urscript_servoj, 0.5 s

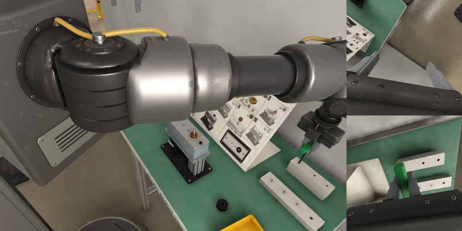R joints 85 46 -123 51 -58 19 -55, 560 -568 946, 0 0 -100, -40 -91 0, 17. L joints 118 18 -110 81 -84 28 150, 582 188 1257, 0 0 -100, 0 100 0, 110. Torso joints 892. Base. Camera -92 -473 1554, 61 41 -68, 55 -83 0
servoj([1.4765, 0.7991, -2.1446, 0.8817, -1.0117, 0.3355, -0.9549]) # right
rq_move(215) # right
servoj([2.0566, 0.3150, -1.9170, 1.4110, -1.4675, 0.4831, 2.6111]) # left
rq_move(0) # left
set_torso([0.892])
set_base([0.000, 0.000, 0.0000])

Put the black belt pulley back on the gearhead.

servoj([1.4728, 0.7975, -2.1459, 0.8728, -1.0099, 0.3438, -0.9600]) # right
rq_move(171) # right
servoj([2.0570, 0.3160, -1.9166, 1.4125, -1.4676, 0.4830, 2.6115]) # left
set_base([0.000, 0.000, 0.0001])
